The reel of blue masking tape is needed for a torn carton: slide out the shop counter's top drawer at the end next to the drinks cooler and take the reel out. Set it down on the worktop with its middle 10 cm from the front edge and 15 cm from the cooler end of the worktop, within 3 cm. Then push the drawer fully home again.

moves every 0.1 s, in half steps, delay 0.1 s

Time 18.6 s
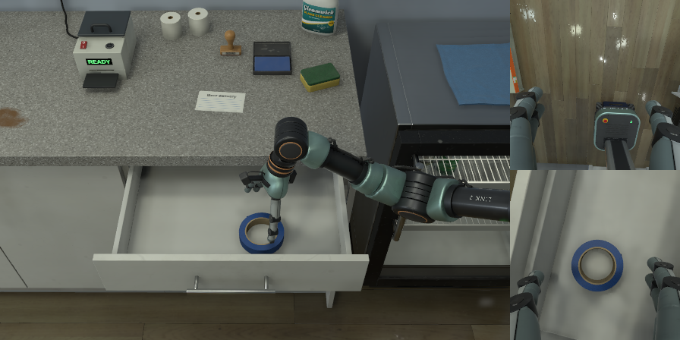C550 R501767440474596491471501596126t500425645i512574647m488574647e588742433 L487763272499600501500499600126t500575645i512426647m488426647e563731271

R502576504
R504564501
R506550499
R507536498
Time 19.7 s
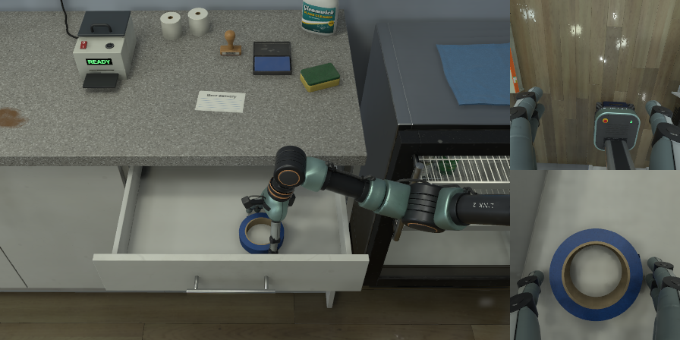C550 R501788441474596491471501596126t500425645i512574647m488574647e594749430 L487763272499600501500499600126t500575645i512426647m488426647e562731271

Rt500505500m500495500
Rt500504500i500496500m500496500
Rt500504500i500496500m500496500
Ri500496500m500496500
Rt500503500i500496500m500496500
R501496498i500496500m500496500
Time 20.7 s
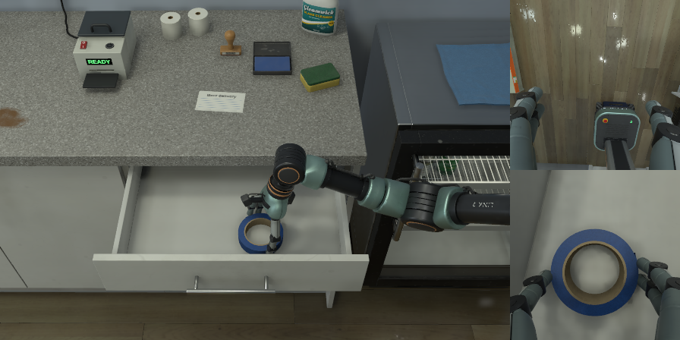C550 R501784441474596491472501596106t500437646i512560647m488560647e593748430 L487763272499600501500499600126t500575645i512426647m488426647e562731271

R474410498500506500500i500496500
R470402500500506500500
R470404507500506500500i500496500
R467404518500508500500i500496500
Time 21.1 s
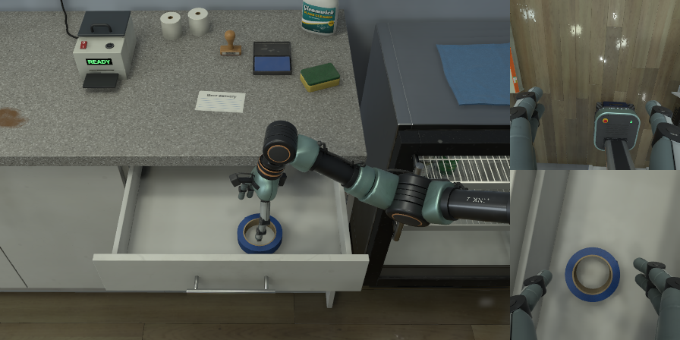C550 R494765442473596492476501597106t500435646i512556647m488561647e584741429 L487763272499600501500499600126t500575645i512426647m488426647e563731271

R468412529500508500500i500496500m500501500
R474422535500508500500i500496500
R480436533i500496500
R489456522502504501500i500496500m500501500
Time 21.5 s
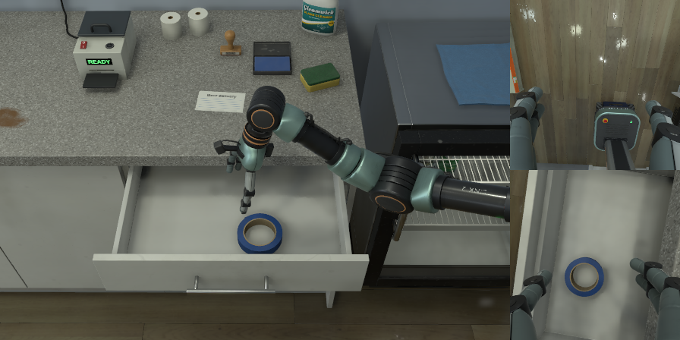C550 R487747449473596493482502598105t500435646i512552647m488562647e573726428 L487763272499600501500499600126t500575645i512426647m488426647e563731271

R496480509i500496500
Ri500496500
R501496498i500496500m500501500
Ri500496500
Ri500496500
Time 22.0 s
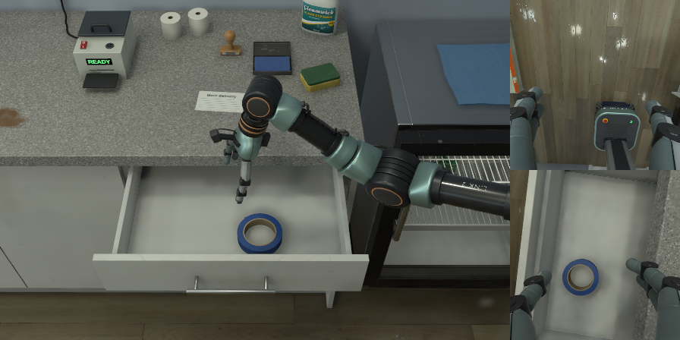C550 R486743451473596494483501598103t500435646i512547647m488563647e571720428 L487763272499600501500499600126t500575645i512426647m488426647e563731271

Ri500496500m500501500
Ri500495500
Ri500495500
Ri500495500m500501500
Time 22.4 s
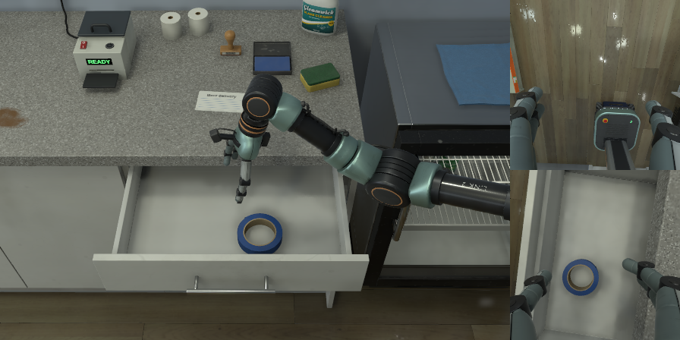C550 R486743451473596494483501598101t500435646i512542647m488564647e571720428 L487763272499600501500499600126t500575645i512426647m488426647e563731271

Ri500495500
Ri500495500
Ri500495500m500501500
Ri500495500
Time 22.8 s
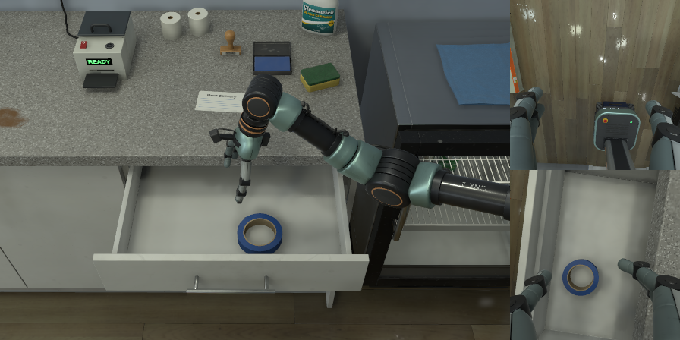C550 R486743451473596494483501598098t500435646i512536647m488565647e571720428 L487763272499600501500499600126t500575645i512426647m488426647e563731271

Ri500495500
Ri500494500m500501500
Ri500494500
Ri500494500
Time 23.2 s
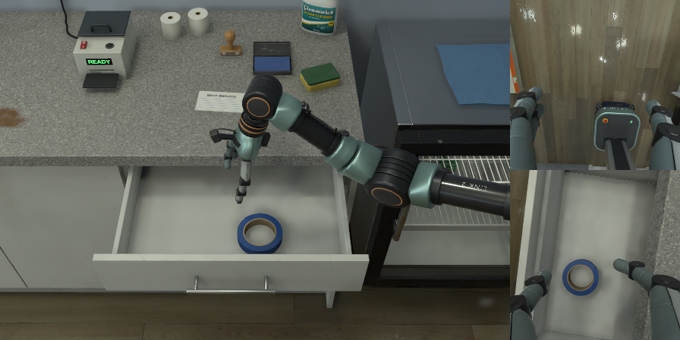C550 R486743451473596494483501598096t500435646i512530647m488566647e571720428 L487763272499600501500499600126t500575645i512426647m488426647e563731271

Ri500494500m500501500
Ri500494500
Ri500494500
Ri500494500
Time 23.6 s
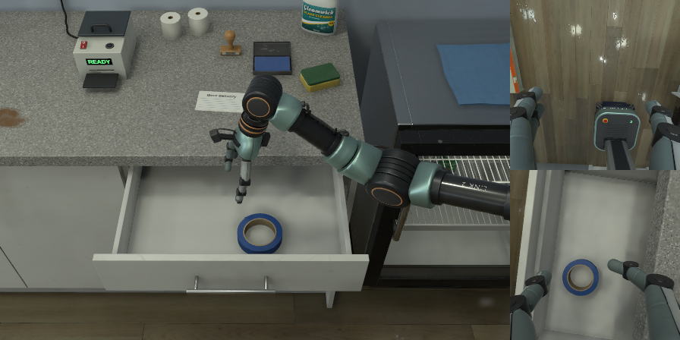C550 R486743451473596494483501598093t500435646i512523647m488567647e571720428 L487763272499600501500499600126t500575645i512426647m488426647e563731271

Ri500494500
Ri500494500
Ri500494500
Ri500494500
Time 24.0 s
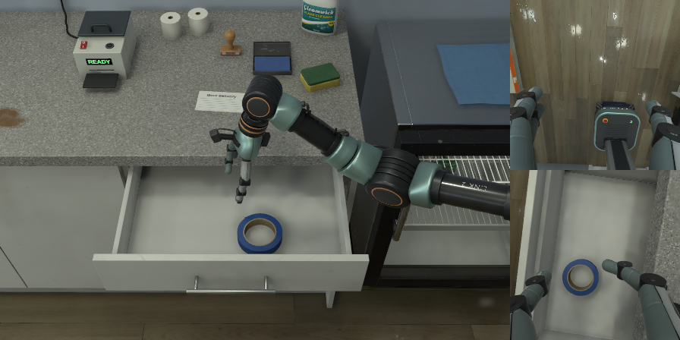C550 R486743451473596494483501598090t500435646i512516647m488567647e571720428 L487763272499600501500499600126t500575645i512426647m488426647e563731271

Ri500494500
Ri500494500
Ri500494500
Rt500512500i500497498m500498500
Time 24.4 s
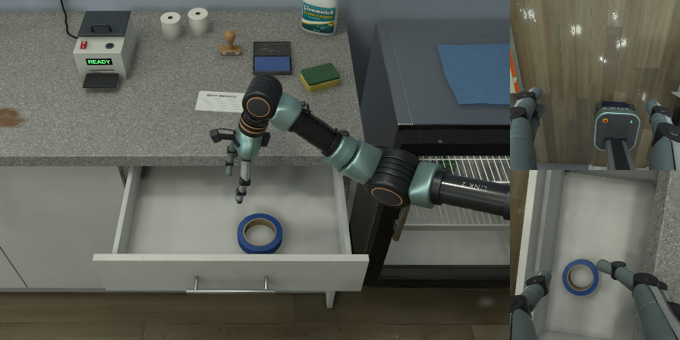C550 R486743451473596494483501598087t500434646i512509647m488567647e571720428 L487763272499600501500499600126t500575645i512426647m488426647e563731271

Rt500528500i500489494m500486503
Rt500512500i500498500m500496500
Rt500507499m500498499
Rt500502499m500501498
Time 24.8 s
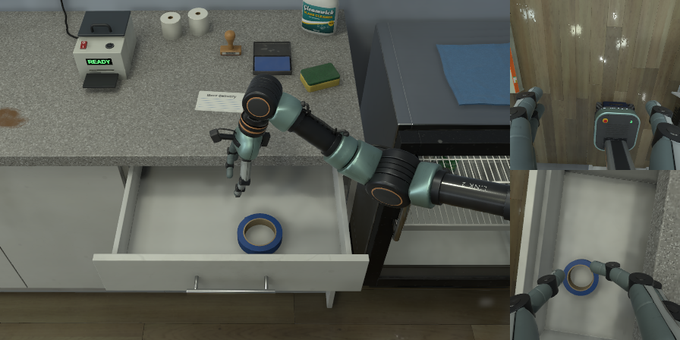C550 R486743451473596494483501598059t500454646i512501644m488559648e571720428 L487763272499600501500499600126t500575645i512426647m488426647e563731271

Rt500504500m500498499
Rt500505500m500496500
Rt500505500m500495500
Rt500505500m500495500
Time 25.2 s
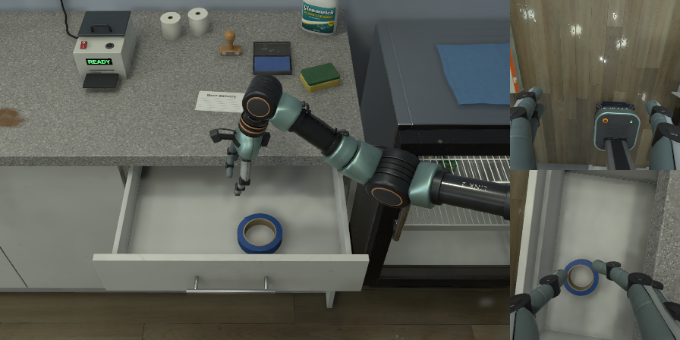C550 R486743451473596494483501598058t500456646i512504647m488559647e571720428 L487763272499600501500499600126t500575645i512426647m488426647e563731271

Rt500505500m500496500
Rt500505500m500495500
Rt500505500m500495500
Rt500505500m500495500
